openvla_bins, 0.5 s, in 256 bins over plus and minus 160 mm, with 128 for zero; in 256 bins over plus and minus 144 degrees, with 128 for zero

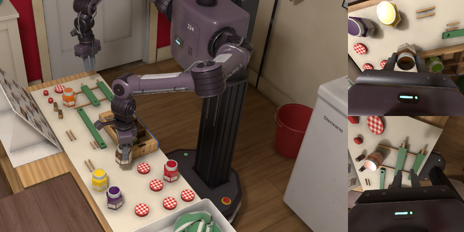R -366 -208 1995, 3 86 52, 61 -42 67, 22. L -181 126 1638, -7 77 64, -26 -63 73, 50. Base. Camera 1280, 7 -77 -64

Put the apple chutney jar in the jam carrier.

128 128 128 128 128 128 51 105 35 178 127 132 132 94 128 128 128
